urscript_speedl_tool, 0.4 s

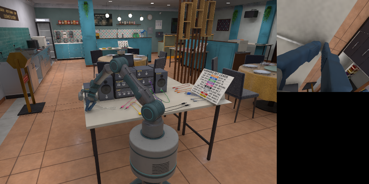R -470 692 1359, -35 93 -14, -77 -37 -51, 7. Base. Camera 1511, 0 36 93, 100 1 0

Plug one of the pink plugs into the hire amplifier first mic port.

speedl(in_tool([-0.001, 0.029, 0.012, 0.03, -0.18, 0.42]), a=5)
rq_move(226)
set_base([0.000, 0.000, 0.000])
